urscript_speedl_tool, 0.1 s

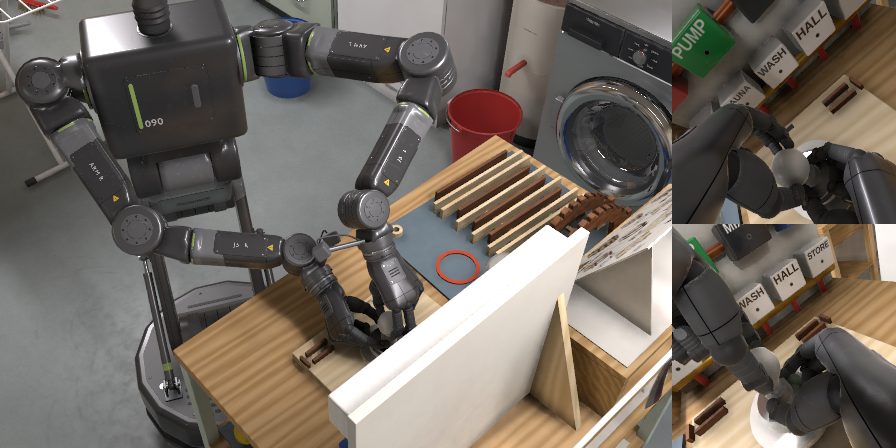R 63 1190 846, 88 45 -15, -17 0 -99, 12, tips 15 29 124, 16 66 125, 7 45 63, -10 43 56, -22 42 50. L 71 1144 842, 0 100 1, -56 -1 83, 38, tips 15 -19 124, 24 -71 125, 7 -72 125, -10 -42 56, -22 -42 51. Base. Camera 2107, -2 72 69, 100 2 0

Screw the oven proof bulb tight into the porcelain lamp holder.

speedl(in_tool([0.000, 0.000, 0.000, 0.00, 0.00, 0.00]), a=5) # right
rq_move(255) # right
set_thumb([0.019, -0.001, 0.008]) # right
set_index([0.000, 0.000, 0.000]) # right
set_middle([0.000, 0.000, 0.000]) # right
set_ring([0.000, 0.000, 0.000]) # right
set_little([0.000, 0.000, 0.000]) # right
speedl(in_tool([0.005, 0.008, -0.010, 0.00, -0.03, 1.35]), a=5) # left
rq_move(193) # left
set_thumb([0.000, 0.000, 0.000]) # left
set_index([0.000, 0.000, 0.000]) # left
set_middle([0.000, 0.000, 0.000]) # left
set_ring([0.000, 0.000, 0.000]) # left
set_little([0.000, 0.000, 0.000]) # left
set_base([0.000, 0.000, 0.00])
